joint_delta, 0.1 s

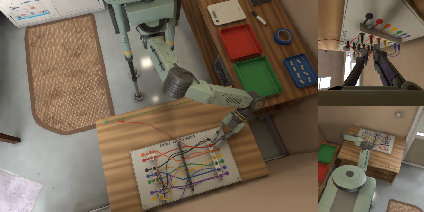R joints 3 115 -115 89 -101 107 -45, 782 165 96, 43 -69 -59, 85 53 0, 14. Torso joints 589. Base. Camera 851 -136 1038, -31 8 -95, 26 96 0

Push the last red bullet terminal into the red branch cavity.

R530522533507535504506500
